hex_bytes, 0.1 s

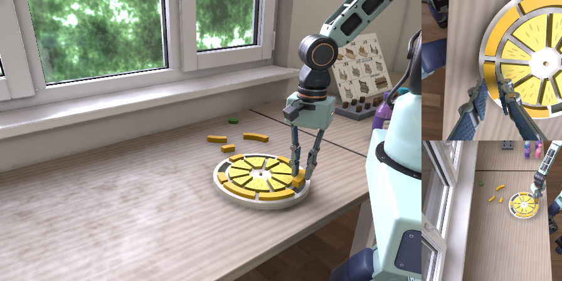R 223 398 693, 0 100 0, -87 0 50, 19. Base. Camera 466, 0 42 91, 100 0 0

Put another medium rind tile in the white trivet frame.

8017FC824800800800E73800800800
